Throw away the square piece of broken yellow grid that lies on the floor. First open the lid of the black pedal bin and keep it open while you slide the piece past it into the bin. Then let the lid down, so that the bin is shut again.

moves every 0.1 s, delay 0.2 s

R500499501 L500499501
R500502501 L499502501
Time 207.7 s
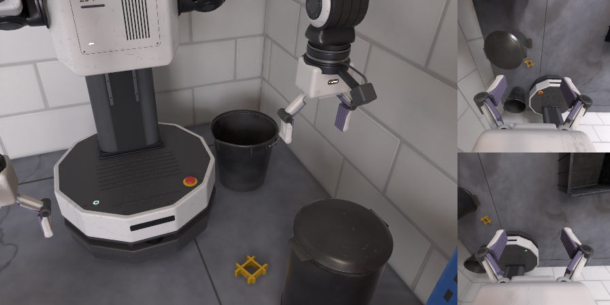C536 R425609343500600500407500464096e400518408 L541589387500600500407500464096e514510457

R500509501e501514498 L499509501e501513497
R499517501e501522498 L499518501e501522497
R500521501e500526498 L500522501e501526498
R500519500e500524499 L500519501e501525498
R500512501e500519499 L500512501e501519498
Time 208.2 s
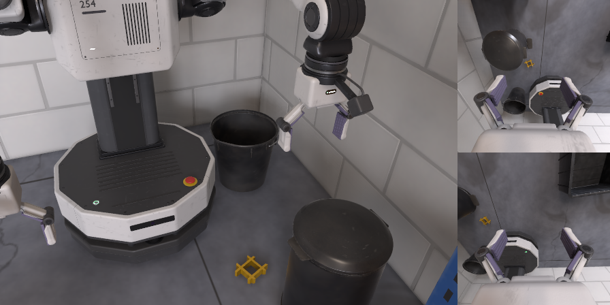C536 R425615343500600500407500464096e400522408 L541595387500600500407500464096e514513457

R499504501
hold
hold
hold
hold
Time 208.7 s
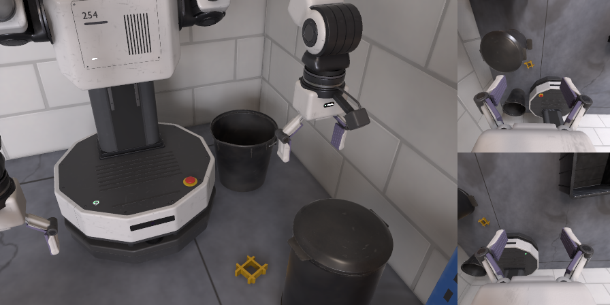C536 R425619343500600500407500464096e400528408 L541599387500600500407500464096e514520457

R500499501 L499506502502500497460
L499514502504500494460
L500524503506499490460
L500530503507499487469
L499535504508499485500
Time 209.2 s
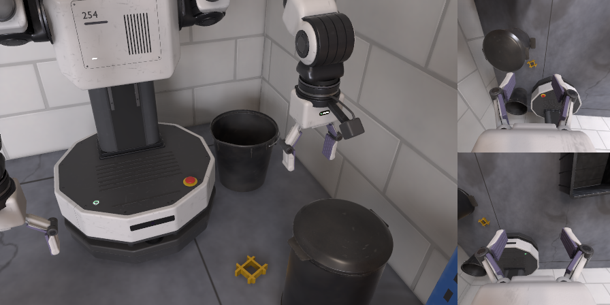C536 R425619343500600500407500464096e400528408 L541604387506600504407507464057e513521456

L499537505508499484500
L500538506508500483500
L500538506508500483500
L499539506508500483500
L498539506507500483500
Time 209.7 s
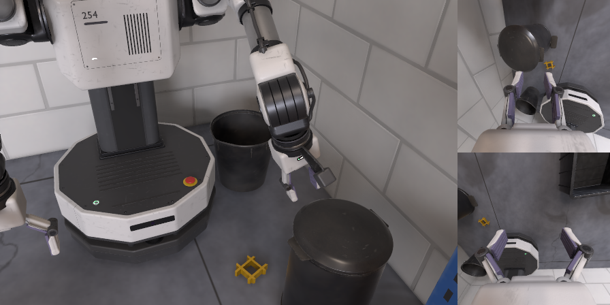C536 R425619343500600500407500464096e400528408 L541621389529594518412534466040e505532447

L498539507507500482500
L498539507506501482500
L498540508506502482500
L498540509505502482500
L497539510504502482500
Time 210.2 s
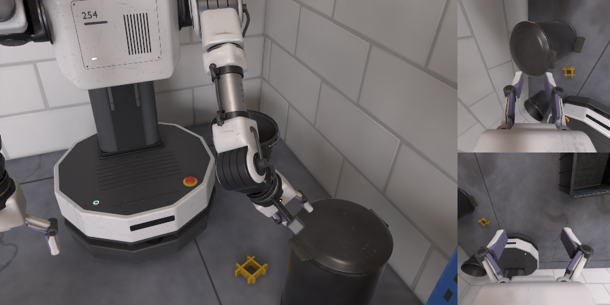C536 R425619343500600500407500464096e400528408 L540642392556577530427563473040e497552438

L496539510504503482500
L494538511503504482500
L494537512502505482500
L493533511502505483500
L493529510501505486500
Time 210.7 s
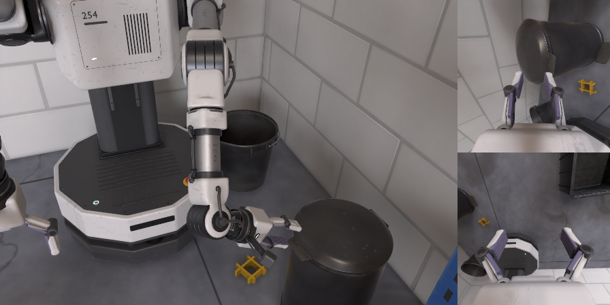C536 R425619343500600500407500464096e400528408 L538665397580550532453586482040e492579435

L495521509500504489500
L496514507500503492500
L497508504500502495500
L498504503500502497500
hold
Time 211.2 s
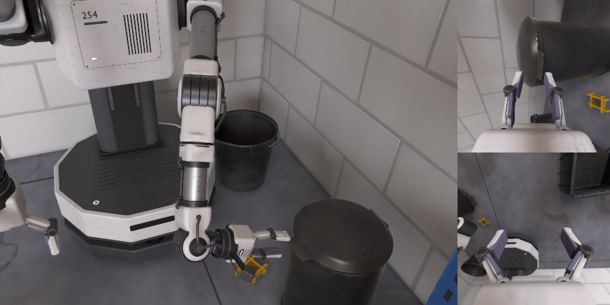C536 R425619343500600500407500464096e400528408 L535677401591532528471595487040e488600439

hold
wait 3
L501498502
hold
hold
hold
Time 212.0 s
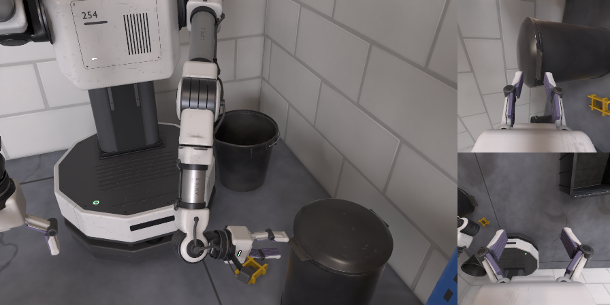C536 R425619343500600500407500464096e400528408 L535678401592530526472595487040e487602439

L509504503
L518508506
L523510508
L523509508
L519506507
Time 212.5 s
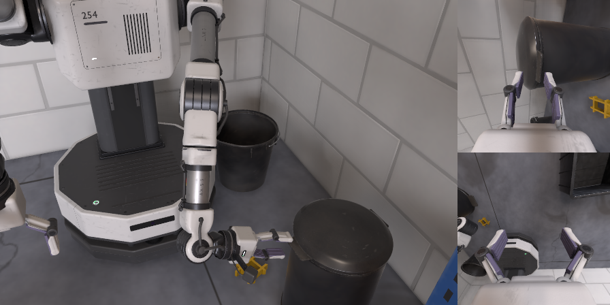C536 R425619343500600500407500464096e400528408 L538679402592530526472595487040e490603440

L514502505
L508494503500500501500
L504487502499499502500
L502479501499498503500
L504472502499498505500
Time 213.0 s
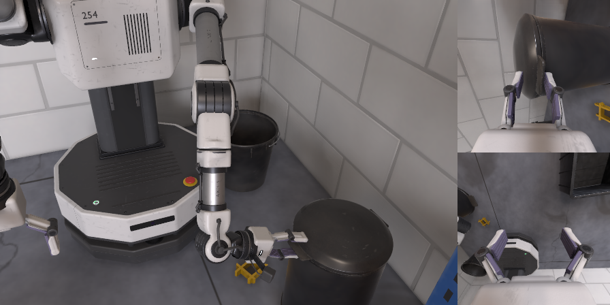C536 R425619343500600500407500464096e400528408 L547682405591531527472595487040e495603440

L507463504498497507500
L511455506497496508500
L517450508497496510500
L521449509498495510500
L525451511498495511500
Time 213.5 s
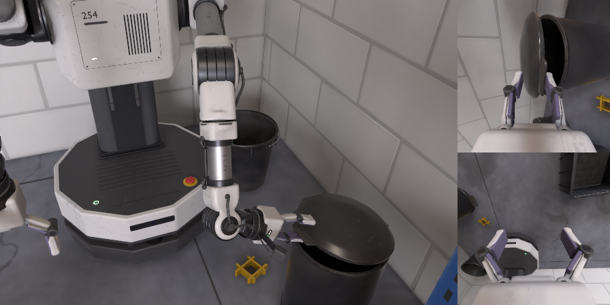C536 R425619343500600500407500464096e400528408 L550666407587540528463591483040e497579436

L529454513498495511500
L534458515498496510500
L538461516499496510500
L541466518499496510500
L543469519499496510500
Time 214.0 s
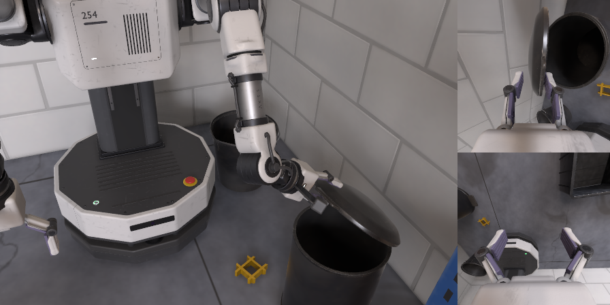C536 R425619343500600500407500464096e400528408 L563642412575557532448582476040e507548441

R500499501 L544474520498496510500
L545477520498497510500
L543482519499497509500
L539486518500497508500
L533490515500498507500
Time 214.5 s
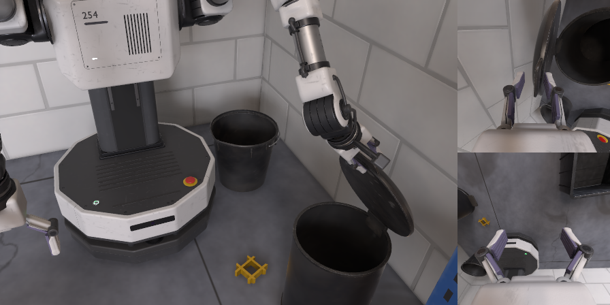C536 R425619343500600500407500464096e400528408 L585626422560572534434569470039e529532456

L528493513499499505500
L522496510499499504500
L516497508500499503500
L508498505
L502499502
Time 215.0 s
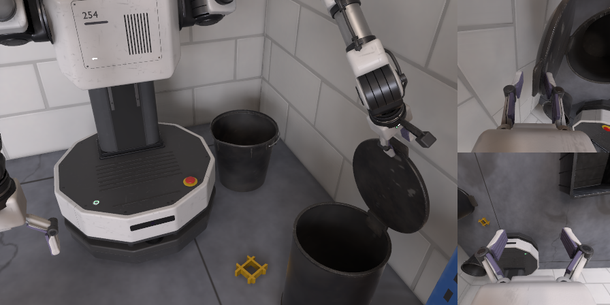C536 R425619343500600500407500464096e400528408 L601622429549580535427559466040e543532466

hold
hold
hold
hold
L498498500
hold
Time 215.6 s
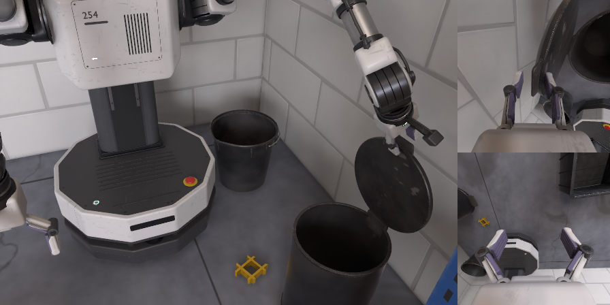C536 R425619343500600500407500464096e400528408 L604622430548580536426559466040e545533467

hold
hold
L495491497500500500540
L489482493500500500540
L481477491500501500540
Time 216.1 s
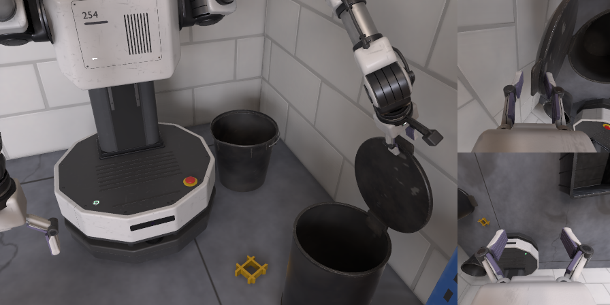C536 R425619343500600500407500464096e400528408 L603621430548580536426559466040e544533467

L473481493501502501533
L465496497503504503500
L459513502505506505500
L458527508506507507500
L460534512506508507500
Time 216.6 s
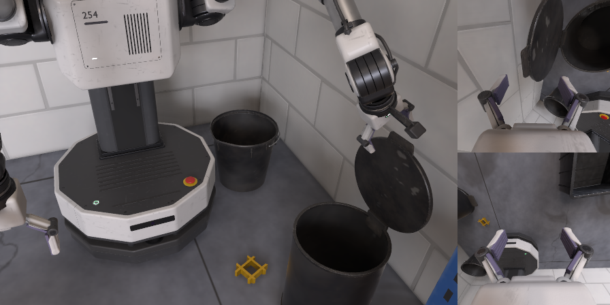C536 R425619343500600500407500464096e400528408 L590615426548581535424558471090e537526466

L463539514506508507500
L465541515505508508500
L466542515504508508500
L466543515504508508500
L468542516505508507500
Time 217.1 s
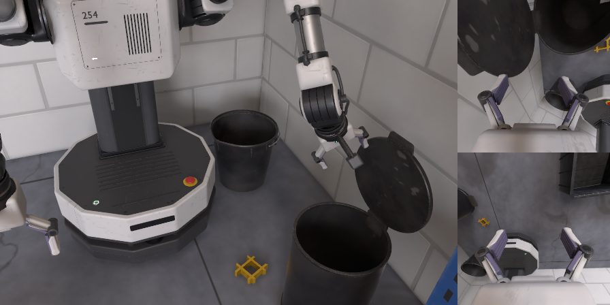C536 R425619343500600500407500464096e400528408 L572632431544582537415551487090e529527459

L469542516504508507500
L469542516504508508500
L469542516503508508500
L469542516503508508500
L470543515503508508500
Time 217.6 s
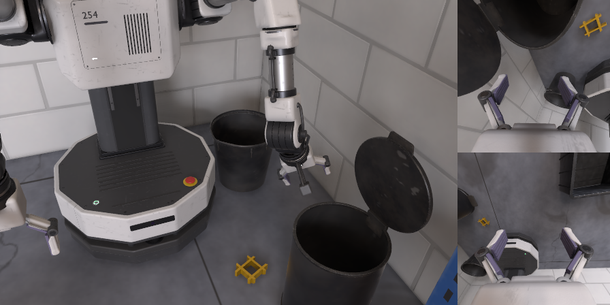C536 R425619343500600500407500464096e400528408 L555655439539584538409541505090e522538450

L472544514503508508500
L473544514503509508500
L473546513502509508500
L476547511502509508500
L480549509502510508500
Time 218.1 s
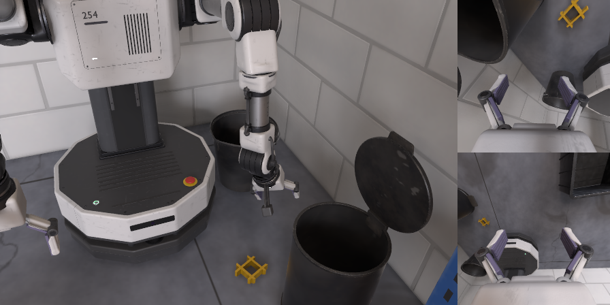C536 R425619343500600500407500464096e400528408 L538681447533586538406526523090e515555441

L483550506501511509500
L485552504500512509500
L488552503499512508500
L490553502498512508500
L490553502498512508500
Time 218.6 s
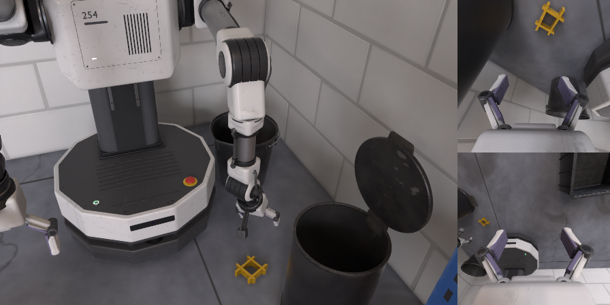C536 R425619343500600500407500464096e400528408 L528709451527590535410511542090e512579439

L491553502497513507500
L492552500496513507500
L493549500496513506500
L494544501496511505500
L495533501496509504500
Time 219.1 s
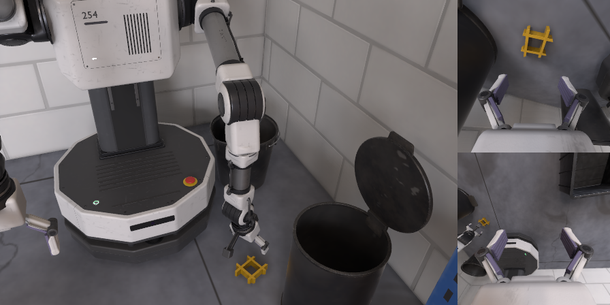C536 R425619343500600500407500464096e400528408 L523737451522594527421501561090e511605444

L497523500497507503500
L499514499497504501500
L499507500498502500500
L499502500
hold
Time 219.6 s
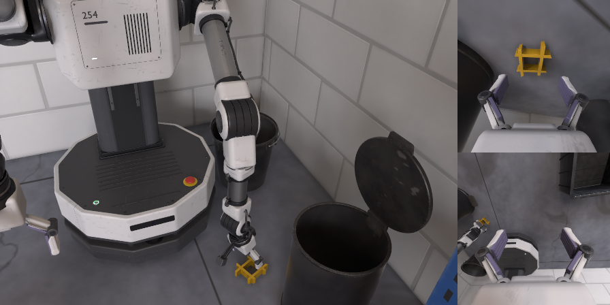C536 R425619343500600500407500464096e400528408 L521751452520596520429500571090e510621451

hold
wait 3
L501499501
hold
hold
hold
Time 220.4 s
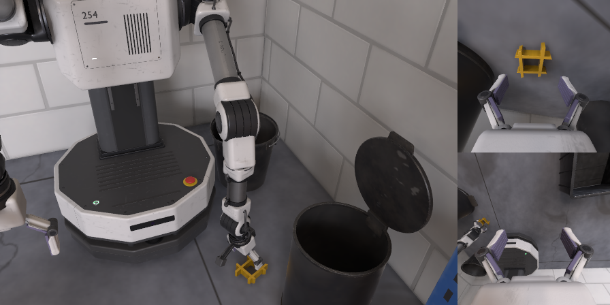C536 R425619343500600500407500464096e400528408 L521752452520596519430500571090e510621451

L503507501
L505516502
L507524503
L509527503
L508525503
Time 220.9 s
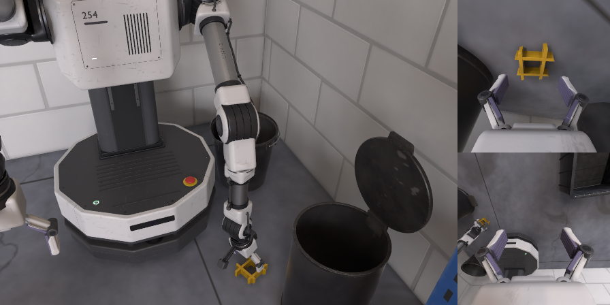C536 R425619343500600500407500464096e400528408 L523756452520596520429500571090e510625454

L506521503
L504517503499501500500
L502513503
L501506502
hold
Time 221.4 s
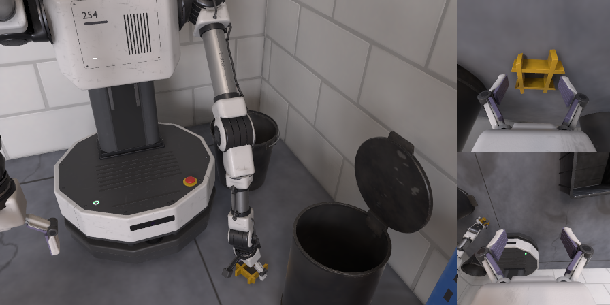C536 R425619343500600500407500464096e400528408 L526768454520596520430499571090e508640466

hold
L500499500
hold
L500499501500500500460
L500499501500500500460
L500499500500500500460
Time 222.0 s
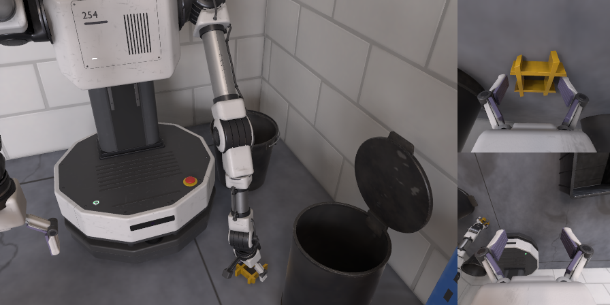C536 R425619343500600500407500464096e400528408 L526769454520596519430500571090e508643469

L500499500500500500460
L499499501500500500490
L499499501500500500490
L500499501500500500490
hold
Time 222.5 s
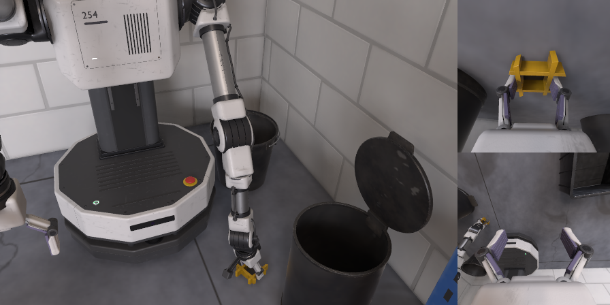C536 R425619343500600500407500464096e400528408 L526769454520596520430500571057e507643469

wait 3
L500494500
L500488500
L500477500
L499467501500499500500
L500456498500498501500
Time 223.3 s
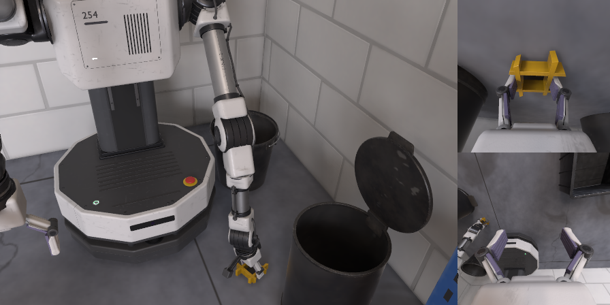C536 R425619343500600500407500464096e400528408 L527768454520596519430500571057e509640466

L501448496501497502500
L502443495502496502500
L502442495502495502500
L502443495502495502500
L502443494501495501500
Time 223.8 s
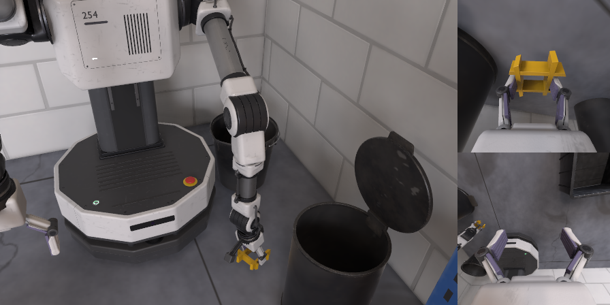C536 R425619343500600500407500464096e400528408 L527745451517597519427499569057e515614449

L503443494500495500500
L503443494500495500500
L504443494500495500500
L504444494499494500500
L505445494498494500500
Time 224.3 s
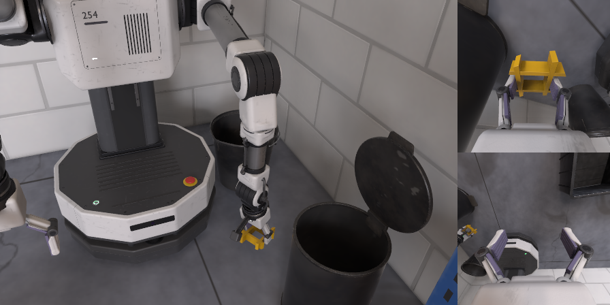C536 R425619343500600500407500464096e400528408 L528716447514597520422498562057e519585441

L507445493497495499500
L511446491497495498500
L516448489496494498500
L526455485496493498500
L535463482496492497500
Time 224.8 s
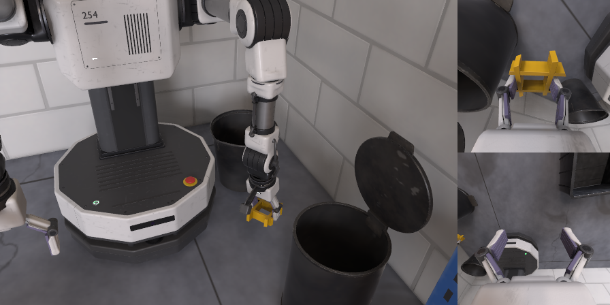C536 R425619343500600500407500464096e400528408 L532687443514598517416502555057e521556443

L542474479496491496500
L547484477495491495500
L549496476496492495500
L550506476496492494500
L545519478497492493500
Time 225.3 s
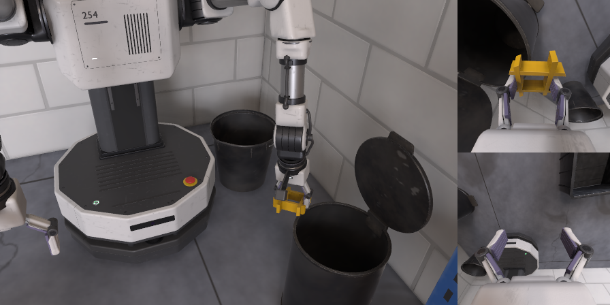C536 R425619343500600500407500464096e400528408 L550671433516598511410510541057e533543453

L539530480497492493500
L531540482497493494500
L524545485497494494500
L518547488497495494500
L514546489497495494500
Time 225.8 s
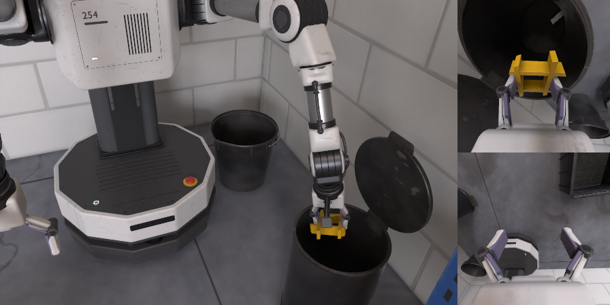C536 R425619343500600500407500464096e400528408 L571680423523597510406519529057e540562452

L511542491497496494500
L510538492497497495500
L507530494497497496500
L505523496497498496500
L502512498
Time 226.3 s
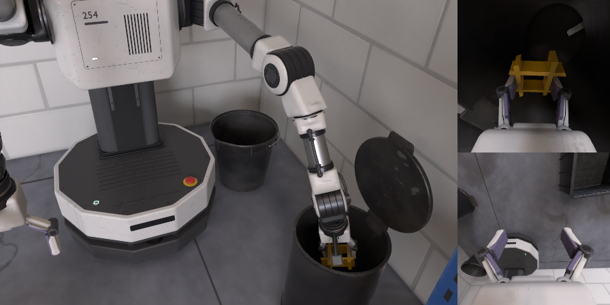C536 R425619343500600500407500464096e400528408 L580706417531595510406529518057e537591451

L500504500
hold
hold
L499498501500500500521
hold
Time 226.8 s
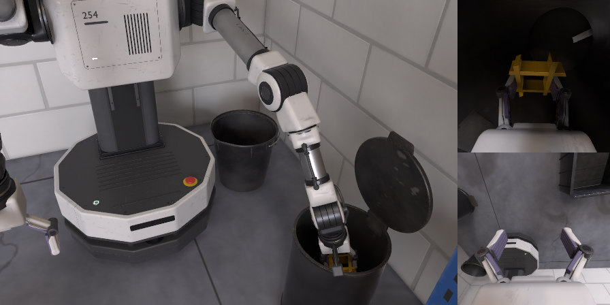C536 R425619343500600500407500464096e400528408 L582712416534594508407532516057e535600453

hold
hold
L500493500500499500500
L501483500501497499500
L501469499502495498500
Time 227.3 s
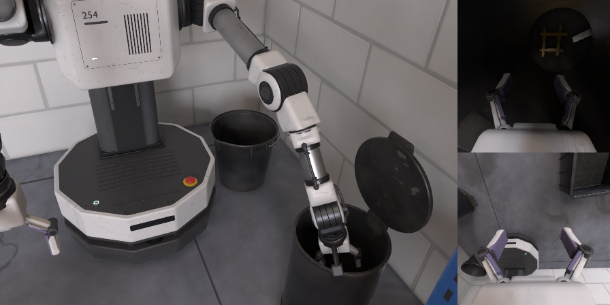C536 R425619343500600500407500464096e400528408 L581712416534594508407532516078e535600453

L501457499503493498500
L501448499503492497500
L501444500503491497500
L501443501503491496500
L502442501503490496500
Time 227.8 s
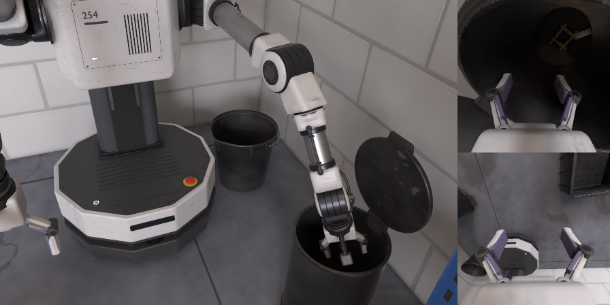C536 R425619343500600500407500464096e400528408 L582695415536592514407535508078e536584450

L501442501503491495500
L501443502502491495500
L501443502502491494500
L501443503501491494500
L501443503501491494500
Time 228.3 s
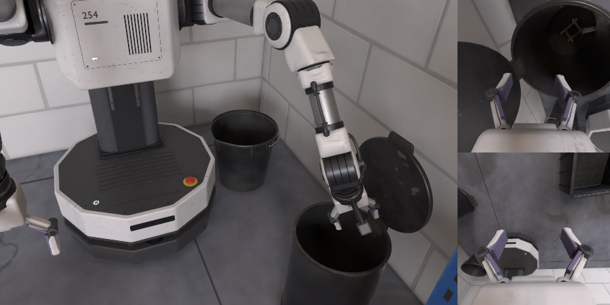C536 R425619343500600500407500464096e400528408 L583669415539589522409541496078e536559450

L502442504501491494500
L504443505501492494500
L506444507500492493500
L511447510499491493500
L518449514499490493500
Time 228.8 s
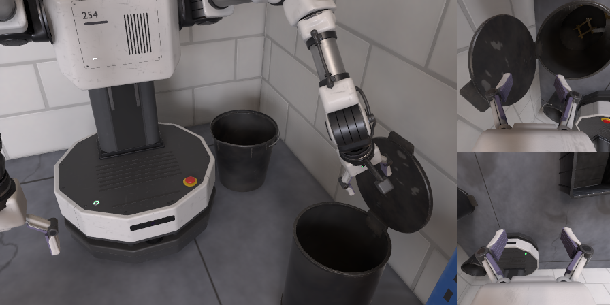C536 R425619343500600500407500464096e400528408 L584637417545584529416551482078e533539455

L525460517499491494500
L529476520499493496500
L527495519499495497500
L523510516500497498500
L516517511
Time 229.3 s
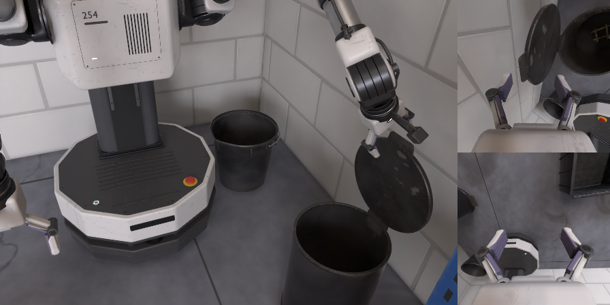C536 R425619343500600500407500464096e400528408 L593615423549581534425558470078e537528464

L510516508
L505510505
L502504503
hold
hold
